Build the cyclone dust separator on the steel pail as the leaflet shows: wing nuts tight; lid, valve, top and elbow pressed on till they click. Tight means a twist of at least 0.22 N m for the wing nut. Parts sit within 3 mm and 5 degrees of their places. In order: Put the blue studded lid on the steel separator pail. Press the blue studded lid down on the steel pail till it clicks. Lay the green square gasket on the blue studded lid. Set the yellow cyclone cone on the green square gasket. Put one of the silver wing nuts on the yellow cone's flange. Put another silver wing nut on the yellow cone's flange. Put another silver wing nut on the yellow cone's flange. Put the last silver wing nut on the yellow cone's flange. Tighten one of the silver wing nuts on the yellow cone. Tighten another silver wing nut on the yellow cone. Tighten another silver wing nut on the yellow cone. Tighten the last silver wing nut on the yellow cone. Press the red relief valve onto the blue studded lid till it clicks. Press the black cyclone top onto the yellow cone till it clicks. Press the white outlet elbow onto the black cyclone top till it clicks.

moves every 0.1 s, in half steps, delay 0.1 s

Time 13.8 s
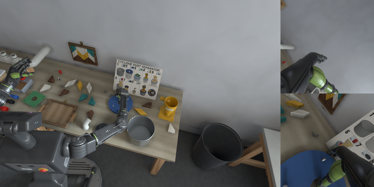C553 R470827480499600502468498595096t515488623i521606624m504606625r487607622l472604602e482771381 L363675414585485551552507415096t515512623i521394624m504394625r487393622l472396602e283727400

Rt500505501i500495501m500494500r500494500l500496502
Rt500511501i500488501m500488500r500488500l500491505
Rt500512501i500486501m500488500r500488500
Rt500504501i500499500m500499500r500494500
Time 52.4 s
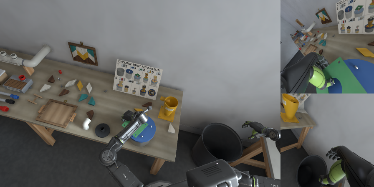C553 R705771376500600501486499599067t515506625i521588626m504588625r488589622l472591609e709716276 L503780395499600500573501431039t515482624i521428625m504427625r488428622l472430610e473734316

L527512502e513500513
L510504500
L504498499502502499500
hold
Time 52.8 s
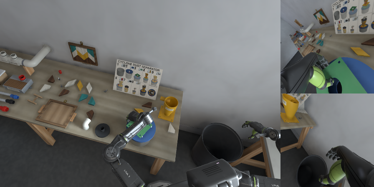C553 R705771376500600501486499599067t515506625i521588626m504588625r488589622l472591609e709715276 L510783396499600500572501431039t515482624i521428625m504427625r488428622l472430610e476734320

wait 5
L498498497
hold
hold
L509498498497498500500
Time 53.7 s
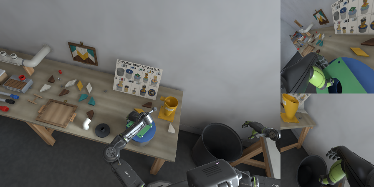C553 R705771376500600501486499599067t515506625i521588626m504588625r488589622l472591609e709715276 L510783396500600501572501431039t515482624i521428625m504427625r488428622l472430610e476735320

L517500499494496499500
L517506499494498499500
L506510498
L500506497
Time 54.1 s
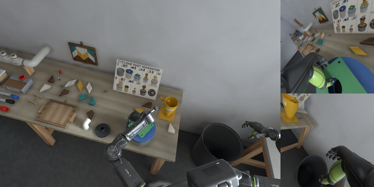C553 R705771376500600501486499599067t515506625i521588626m504588625r488589622l472591609e709715276 L513783396500600498573499432039t515482624i521428625m504427625r488428622l472430610e479735322

L498502497500498500500
hold
R500498497
hold
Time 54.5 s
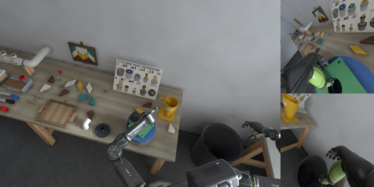C553 R705771376500600501486499599067t515506625i521588626m504588625r488589622l472591609e709715276 L513785396500600497574498432039t515482624i521428625m504427625r488428622l472430610e479735322

hold
hold
L500498500500502500500
L500500500
L502502499
